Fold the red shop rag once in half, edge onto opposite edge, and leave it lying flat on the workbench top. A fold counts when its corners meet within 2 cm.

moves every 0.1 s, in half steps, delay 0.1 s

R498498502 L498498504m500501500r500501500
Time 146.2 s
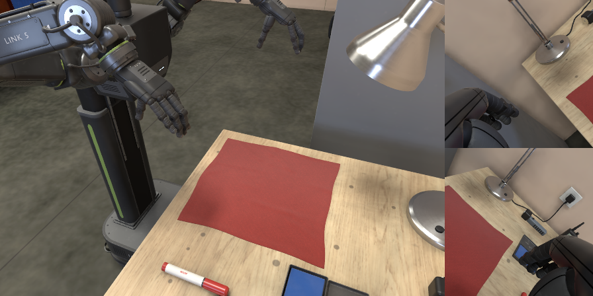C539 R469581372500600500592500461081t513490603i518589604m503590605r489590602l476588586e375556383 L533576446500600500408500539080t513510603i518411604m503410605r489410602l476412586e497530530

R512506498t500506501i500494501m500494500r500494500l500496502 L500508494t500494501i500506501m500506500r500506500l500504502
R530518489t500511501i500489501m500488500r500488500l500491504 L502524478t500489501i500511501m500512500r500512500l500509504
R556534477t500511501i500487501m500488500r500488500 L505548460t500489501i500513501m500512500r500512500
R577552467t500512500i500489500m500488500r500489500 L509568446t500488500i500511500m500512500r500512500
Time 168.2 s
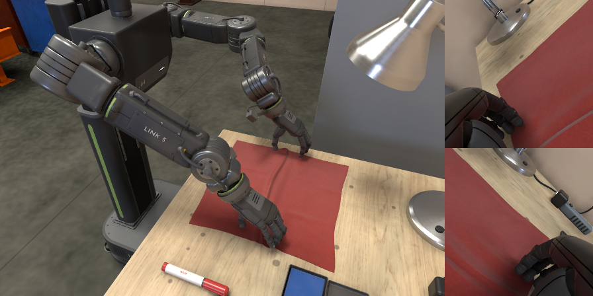C539 R515637352499600500593501464058t513504604i517575605m504575605r490574602l477576592e430557379 L541637417500600501407499537058t512496604i517426606m503425605r489425602l478427592e512586502

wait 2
R498500504 L500500502
R500504504 L502504502498498500500
R500508502500502498500 L506510502
R500512502 L506514502498500498500
R500514502 L504516502
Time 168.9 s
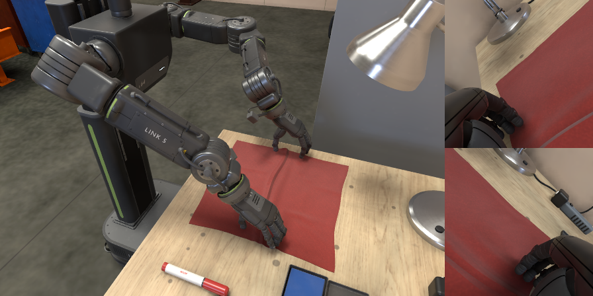C539 R516638352500600500593500463057t513504604i517574605m504575605r490574602l477576592e431558379 L541638416500600500407500536058t512496604i517426606m503425605r489425602l478427592e512586501

R500512504 L500514502
R498510504 L500510502
R498508504m500500501 L500510502
R498506502 L500508502m500501500
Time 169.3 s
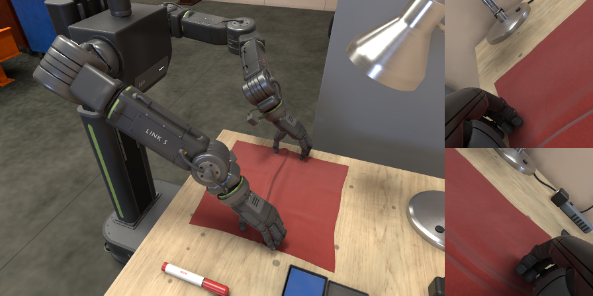C539 R516639352500600500593499463057t512505604i517574605m503574605r490574602l477576592e432558379 L542639416501600500407501537058t512496604i517426606m503425605r489425602l478427592e512588501

L500506502t500499500
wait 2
Rt500505500i500494500m500495500r500495500l500495500 Lt500494501i500504500m500505501r500505500l499502499
R498504502 L500504502
Ri500494500r500495500l500496500 Lt500494500r500505500
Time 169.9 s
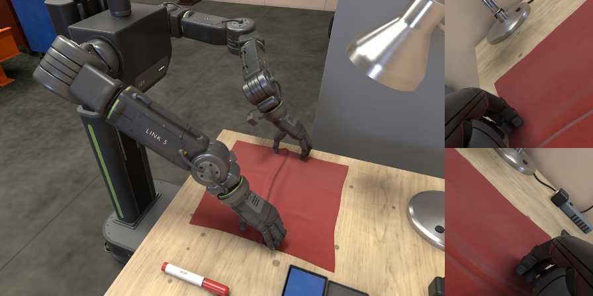C539 R516639352501600500593499463054t512505604i517571605m503573605r490572602l477572592e432558379 L542639416501600500407501537056t512496605i517427606m503427605r489427602l477428592e512588501

Rt501506500i500495500m500495500r500495500l500496500 Lt500496500i500504500m500505500r500505500l500504500
Ri500495500r500495500l500495500 Li500504500m500505500r500505500l500506500
R498506502t500505500i500495500m500495500r500495500 Lt500496500i500504500m500505500r500505500l500506500
Rt500505500i500495500r500495500l500496500 L498504502i500505500m500505500r500505500l500505500
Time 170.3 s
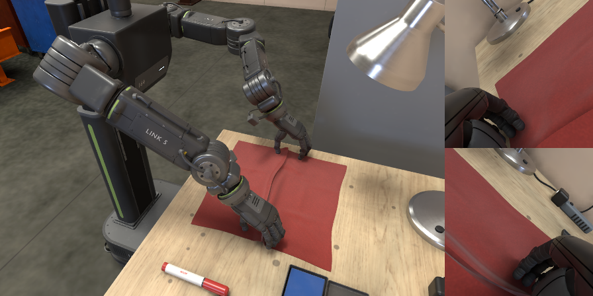C539 R516639352500600500593500463046t512509604i517567605m503568605r490566602l477567592e432558379 L542639416501600500407501537048t512492605i517432606m503431605r489433602l477434592e512588501

R498504502t500505500i500495500m500496500r500495500l500495500 Li500505500m500505500r500505500l500505500
Rt500505500m500496500r500495500l500495500 Lt500495500i500505500m500505500r500505500l500505500
Rt500505500i500495500m500496500r500495500l500495500 Lt500495500i500506500m500505500r500505500l500505500
Rt500505500m500496501r500495500l500495500 Lt500495500i500506500m500505500r500505500l500505500
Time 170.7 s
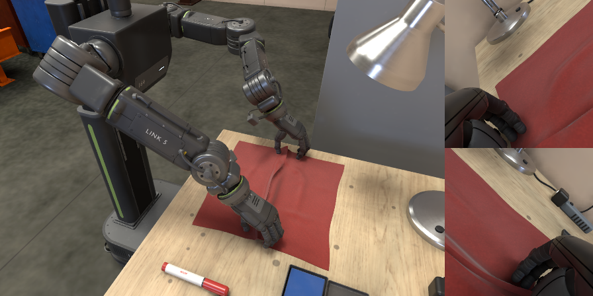C539 R516639352500600500593500463038t512512604i517563605m503563605r490560602l477561592e432558379 L542639416500600500407501537040t512490605i517437606m503437605r489439602l477440592e512588501

Rt500505500i500496500m500496501r500495500l500495500 Lt501495500i500506500m500505500r500505500l500505500
Rt501505500i500495500m500496500r500495500l500495500 Lt501494500i500507500m500505500r500505500l500505500
Rt500505500m500495500r500495500l500495500 Lt500494500i500506500m500505500r500505500l500505500
Rt500505500i500495500m500495500r500495500l500495500 Lt500494500i500507500m500505500r500505500l500505500
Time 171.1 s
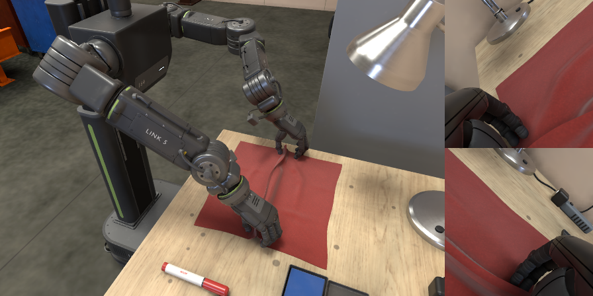C539 R516639352500600500593500463029t512516604i517558605m503558605r490554602l477555592e432558379 L542639416501600500407501537029t512485605i517443606m503443605r489445602l477446592e512588501

Rt500505500i500495500m500496500r500495500l500495500 Lt500494499i500507499m500505500r500505500l500505500
Rt500505500i500495500m500496500r500495500l500495500 Lt500494499i500507499m500505500r500506500l500505500
Rt500506500i500495500m500496500r500495500l500495500 Lt500494500i500507500m500505500r500506500l500505500
Rt500506500i500495500m500496500r500495500l500494500 Lm500504500r500506500l501505500
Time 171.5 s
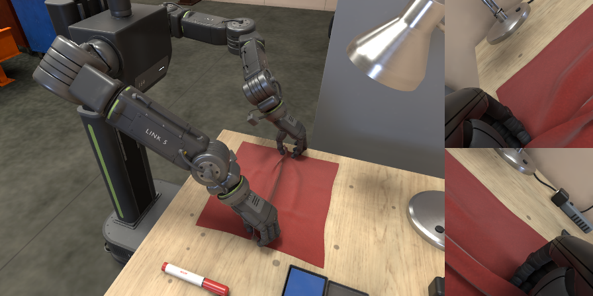C539 R516639352500600500593500463020t512520605i517553605m503553605r490548602l476549592e432558379 L542639416501600500407501537016t512479604i517451605m503449605r489452602l476452592e512588501

Rt500506500i500495500m500496500r500495500l501494500 Lt500495500i500505500m500504500r500506500l501505500
Rt501506500i500495500m500496500r500494500l501494500 Lt500494500i500507499m500505500r500506500l500505500
R498504502t501506500i501495500m500496500r500494500l501495500 Lt500494500i501507499m500505500r500506500l500504500
Rt500507500i501494500m500496500 Lt500494500i500506498m500505500l500503500
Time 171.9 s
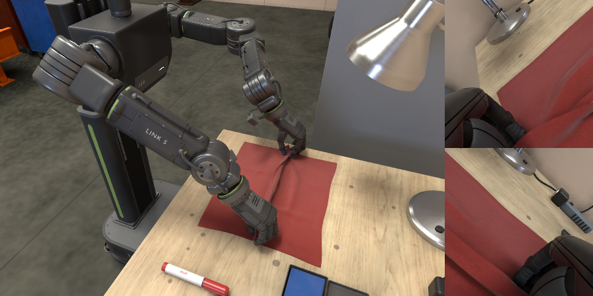C539 R516639352500600500593500463010t512526605i517547606m503548605r490542603l477542592e432558379 L542639416501600500407501537006t512474605i517456606m503454605r489459603l477458592e512588501

Rt500507499i500494499m500495500 Lt500493500m500505500
R500504502t500507500i500494499 Lt500493500m500505500
Rt500507499i500495498m500495500 Lt500496499i500501500m500501500
Rt500502500m500495500 Lt501489497i500505499m500502499
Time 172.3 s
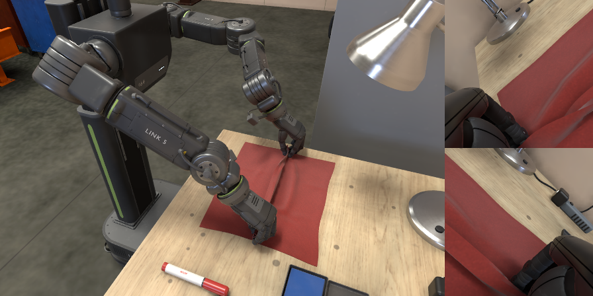C539 R516639353500600500593500463001t512530605i518542606m503544605r490538602l477540592e432558379 L542639416500600500407500537000t512471606i518458605m503459606r489462603l477460592e512588501

Rm500494500 Lt502482494i499509497m501504498
Rt501509498i499498500m500498499 Lt502479492i499511495m501506497
Rt502516495i499495499m500498498
Rt502522492i498492497m501497497 L500504504
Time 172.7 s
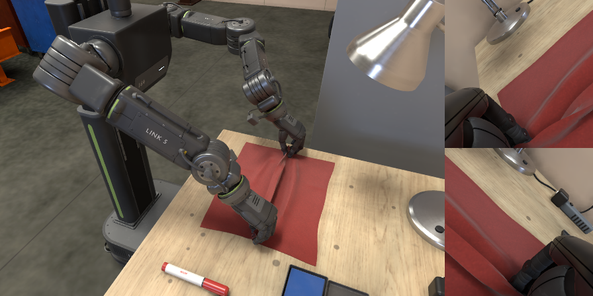C539 R516639353500600500593500463000t512529606i518542605m503541606r490538602l477540592e432558379 L542639416500600500407500537000t513469605i520459605m504459605r489462603l477460592e512588501

Rt502522492i498490496m501495497 Lt501480492
L500504502
hold
Li495509496
hold
Li495510496
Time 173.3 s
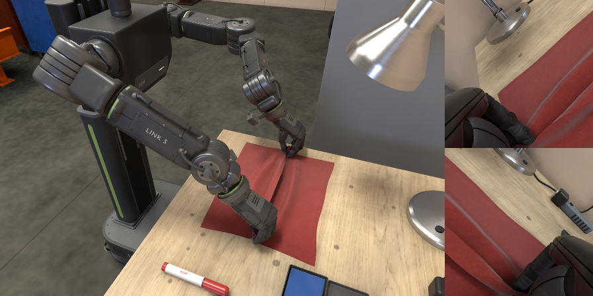C539 R516639353500600500593500463000t512531605i516542605m504542605r490538602l477540592e432558379 L542639416500600500407500537000t513469605i520458605m504459605r489462603l477460592e512588501

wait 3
Li500512495
R498502500
R498492500 L500492504
R500476502500498500500 L500476502
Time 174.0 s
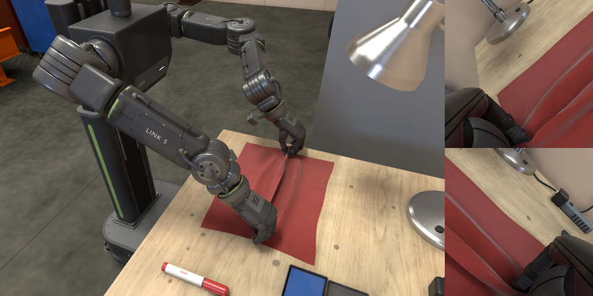C539 R516639353500600500593500463000t512531605i516542605m504542605r490538602l477540592e432558379 L542639416500600500407500537000t513469605i518458606m504459605r489462603l477460592e512588501

R500450502 L502450500
R502424504500498498500 L502424500
R504400504498500496500 L504402500498498496500
R510388502498500494500 L508388500498500494500
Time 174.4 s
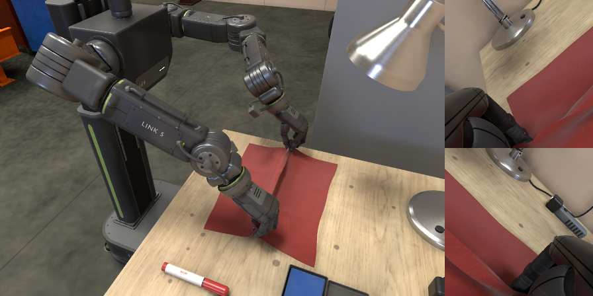C539 R516631352501600500593499464000t511531605i516542605m504542605r490538602l477540592e429556379 L542631416500600500407500537000t513468605i518458606m504460605r489462603l477460592e512585501

R520384496496500492500 L520384496498500490500e484438488
R532386491496500488500 L530388491496500488500e478432482
R542400487496500488500 L542402487496500488500e471446473
R548418485496500486500 L548418483494500486500e469466467
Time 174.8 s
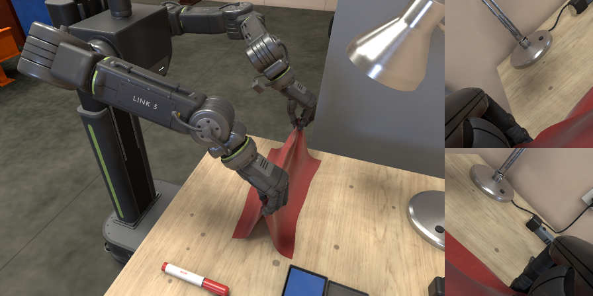C539 R520612351506600498593494464000t511531605i516542605m504542605r490538602l477540592e426552380 L546613414506600498407506536000t513468605i518458606m504460605r489462603l477460592e510575500

R550444485496500488500 L550442485494500488500
R546466487496500490500 L544464487496500488500
R530482491 L530482493
hold
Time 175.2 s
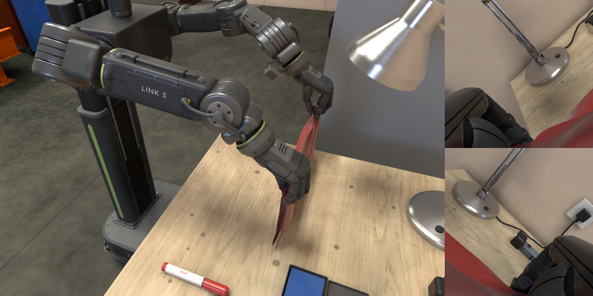C539 R528604348511599496592488464000t511531605i516542605m504542605r490538602l477540592e431552382 L554604411511599496408512536000t513468605i518458606m504460605r489462603l477460592e505571495

hold
R500496504
R500498504498500498500
hold
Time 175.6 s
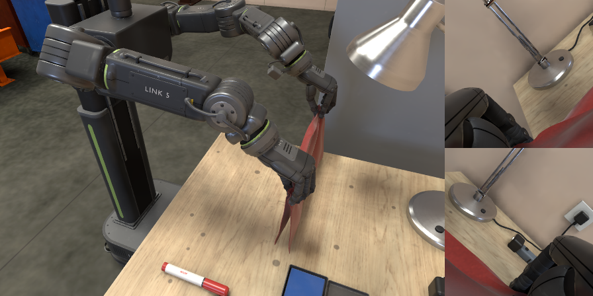C539 R530603347512599496592487464000t511531605i516542605m504542605r490538602l477540592e432553382 L555603411513599495408514536000t513468605i518458606m504460605r489462603l477460592e504571494

hold
hold
hold
hold
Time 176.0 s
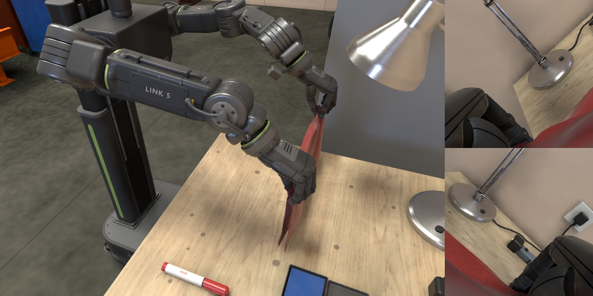C539 R530603347513599495592486464000t511531605i516542605m504542605r490538602l477540592e432553382 L556603411513599495408514536000t513468605i518458606m504460605r489462603l477460592e504571494

hold
hold
hold
hold
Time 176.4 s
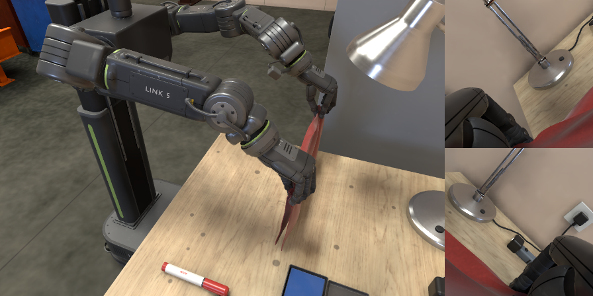C539 R530603347513599495592486464000t511531605i516542605m504542605r490538602l477540592e432553382 L556603411513599495408514536000t513468605i518458606m504460605r489462603l477460592e504571494

hold
hold
hold
hold
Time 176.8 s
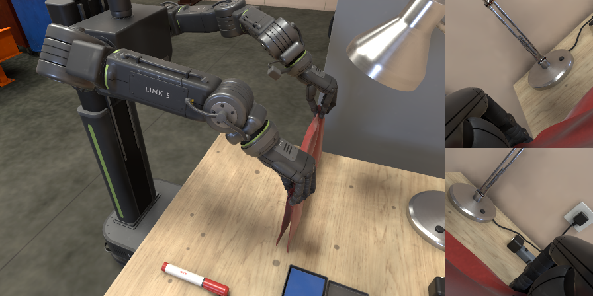C539 R530603347513599495592486464000t511531605i516542605m504542605r490538602l477540592e432553382 L556603411513599495408514536000t513468605i518458606m504460605r489462603l477460592e504571494

hold
hold
hold
hold
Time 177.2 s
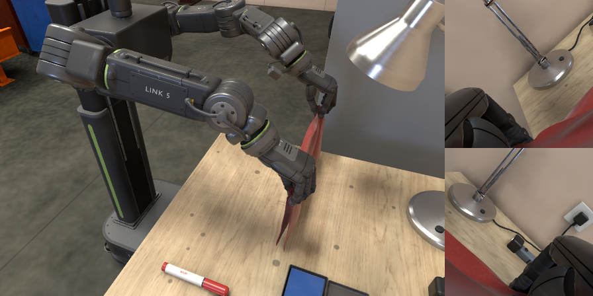C539 R530603347513599495592486464000t511531605i516542605m504542605r490538602l477540592e432553382 L556603411513599495408514536000t513468605i518458606m504460605r489462603l477460592e504571494

hold
hold
hold
hold
hold
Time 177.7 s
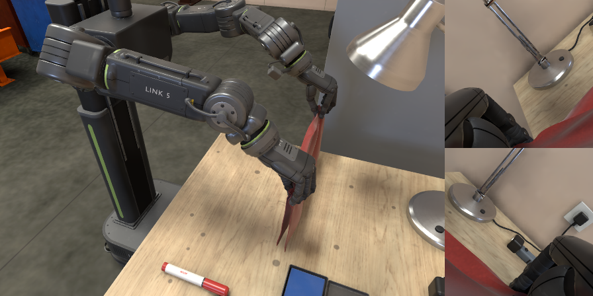C539 R530603347513599495592486464000t511531605i516542605m504542605r490538602l477540592e432553382 L556603411513599495408514536000t513468605i518458606m504460605r489462603l477460592e504571494

hold
R480498510500500498500 L480500508498500498500
R460500519498500494500 L458504515496500496500
R435510527496500492500 L434514525496500492500
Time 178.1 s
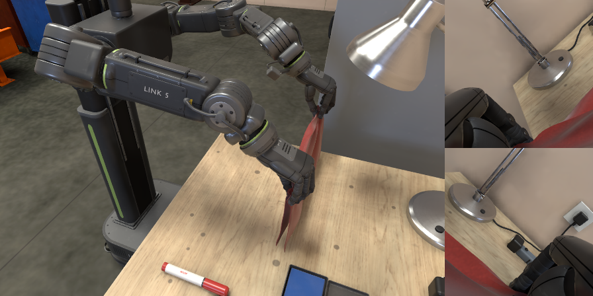C539 R529603348513599495592486464000t511531605i516542605m504542605r490538602l477540592e431553382 L554603411513599495408514536000t513468605i518458606m504460605r489462603l477460592e505571494

R417522536496500488500e422458501 L417526534496500490500e535486557
R409538538496500488500e426456507 L409538538496500488500e527484551
R409550538498500488500e434462511 L409548538496500488500e515474540
R411562538498500490500e434488497 L413560536496500490500e502468524
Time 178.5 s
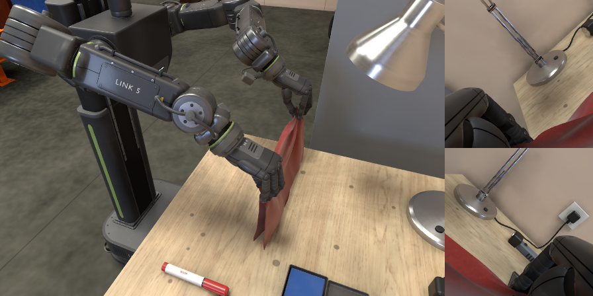C539 R516607352520598491591478464000t511531605i516542605m504542605r490538602l477540592e419546382 L542608415520598492409521535000t513468605i518458606m504460605r489462603l477460592e510568503

R415572538498498490500e413542468 L417568534496500490500e494464508
R421576538498498490500 L421576534496500490500e492478500
R425580535498498488500 L425580531496500490500e500510494
R431578531496500486500t503522492 L429580529498500490500e504532488
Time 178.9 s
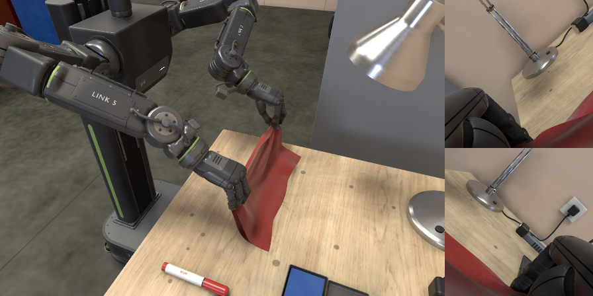C539 R504617357525596490590473465000t511531605i516542605m504542605r490538602l477540592e405550378 L530617420526596489410528535000t513468605i518458606m504460605r489462603l477460592e511563506

R435576529496500486500 L431580529496500490500e496524478
R441568527496500488500 L439572527496500490500e483506468
R448560525496500490500i501489496 L446562523498500490500e473490463
R460546523 L458546519498500492500e473488465
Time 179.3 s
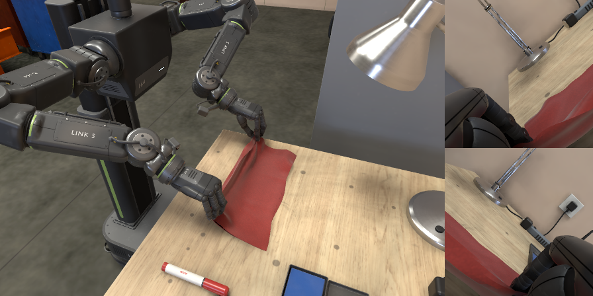C539 R493630361532594488587466465000t511532606i516542605m504542605r490538602l477540592e387573372 L520630424531594487412534534000t513468605i518458606m504459605r489462603l477460592e510566504

R472534519498498496500m500494498 L470534515e477492470
R482520512 L482520510e486494482
R490510508t502522492
Rm501494497
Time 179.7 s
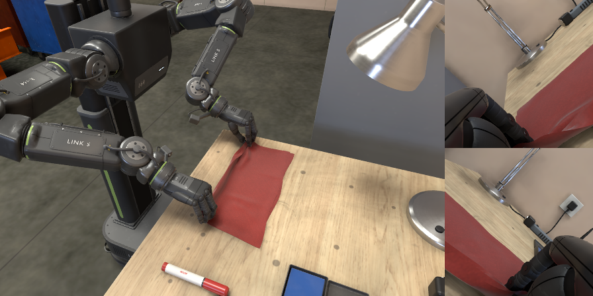C539 R488637364535593487586463466000t512533606i521541605m503541606r490538602l477540592e382579373 L514637427535593486414537534000t513468605i518457606m504459605r489462603l477460592e506565499

hold
hold
Rm500493497
Rt502518493i496492497m500496498r499502500l499502500 Lt501484494i498509496m500503498r500497500l499498500
R498498502500502500500t501503498i497504500m499507500r499510501l497512502 L498498504500500498500t500498498i499496500m499491500r499488501l498491501
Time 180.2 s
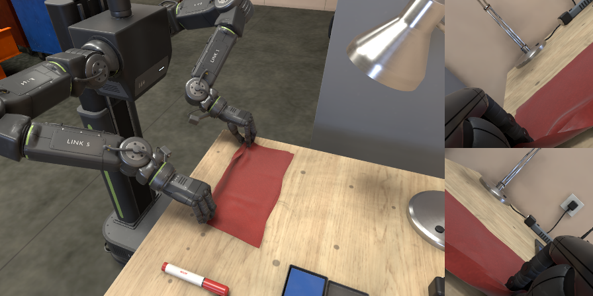C539 R488637364535593487586463466000t512533606i521541605m504542606r490538602l477540592e382579373 L514637427534593486414537534000t513468605i518457606m504459605r489462603l477460592e506564499

R498498500500502502500t500485499i498518501m500517500r498523501l498522501 L498498502502500502500t500514500i500483501m499480501r499479501l499477501
R498496500504502510500t501479499i499523500m500520500r500525500l500522500 L500496502506500510500t500521500i500477500m500477501r499473501l500475500
R500494500506500518500t501478499i499521499m500515499r501516499l501517499e512502496 L502496502508500518500t500521500i500480499m500484500r500482499e516512518
R502494502508500526500t500488499m500511499r502509499l502509499 L504494502510500526500t500511500m500490499r502490498l501491499e527524527
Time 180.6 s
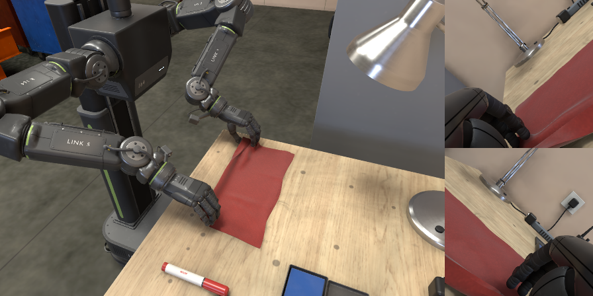C539 R488637364533593487587464465019t512524605i519554607m503556606r488557603l475558593e382579373 L513637427533593487413536534021t513477605i518444607m503443606r488443604l475441593e506564499

R502494502511500530500r501504499l501506499 L504496502511500530500t500506500l501496499e531534529
R502496504511500530500l501503499e544446497 L504496502509500528500t500501500i500499500
R502496506508498522500 L502496502506500522500r500499500e518526518
R502496506 L500498502
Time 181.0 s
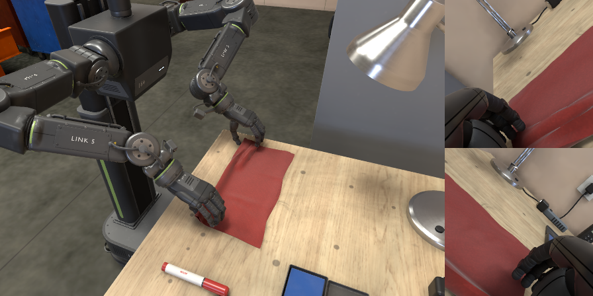C539 R488637364517598493591482463042t512512604i518567606m503567605r490567602l477569592e387575372 L514637427517598494408518536043t513489604i518433605m503433605r490433602l476432592e510568503

L500498502502500506500
L498498502
hold
hold
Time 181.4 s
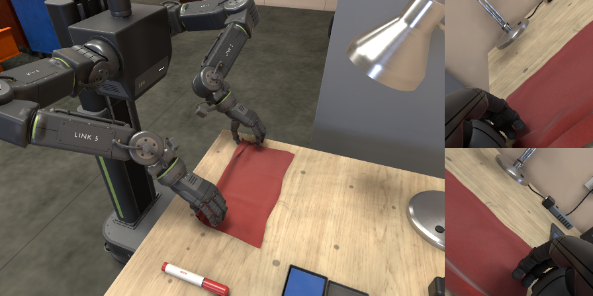C539 R488636364513599495592486464043t512511604i518567606m503567605r490567602l477569592e390571372 L514637427513599495408514536043t513488604i518433605m503433605r490433602l476431592e512570505

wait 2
R480500508504502510500e500480504 L482500508502500510500
R462502515506502520500e500462510 L466502515504500518500
R450504519508500524500e498458512 L452502521506500524500e500492504
R448504521508500524500e494462512 L450504523508500524500e498490502
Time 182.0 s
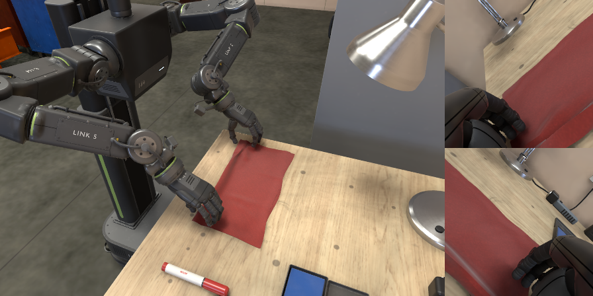C539 R485637365507600497593492463043t512512604i518567606m503567605r490567602l477569592e390569373 L511637428508600497407508536043t513488604i518433605m503433605r490433602l476431592e512570505

R454502519506500520500 L454502519506500518500
R460500517504500514500 L460500517504500512500
R470488513 L472488513502500508500e496486500
R480472508 L482472510e492472502
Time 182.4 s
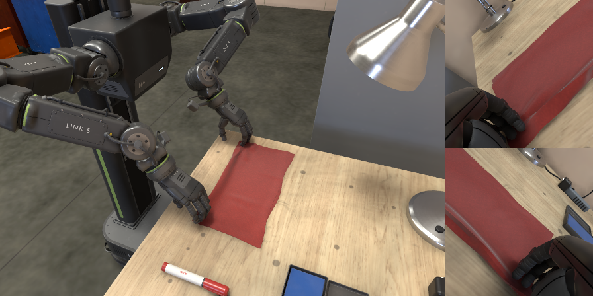C539 R478638368498600501593503463043t512512604i518567606m503567605r490567602l477569592e388564375 L503638431498600500407498536043t513488604i518433605m503433605r490433602l476431592e512569506

R486440508500500498500 L488440506500500498500e484446504
R490408506498500494500 L490410506498500494500e472418509
R492384506 L492384504e456392513
R492374506 L492374504e448388519
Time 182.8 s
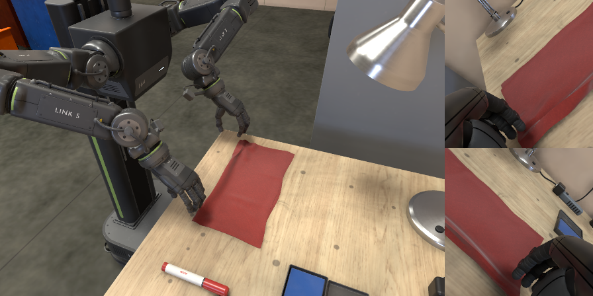C539 R476630369498600501593502463043t512512604i518567606m503567605r490567602l477569592e385558378 L502630431498600500407498536043t513488604i518433605m503433605r490433602l476431592e510561507

R494384504 L494384504500500498500e448400521
R498404504 L496404504e454422519
R500438502 L498438502e468450511
R500466502 L500466502
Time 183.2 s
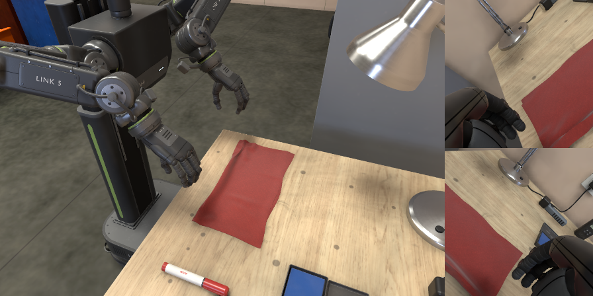C539 R475610369500600500593500463043t512512604i518567606m503567605r490567602l477569592e380550383 L501610432500600500407500536043t513488604i518433605m503433605r490433602l476431592e502544510

hold
hold
hold
R498498504
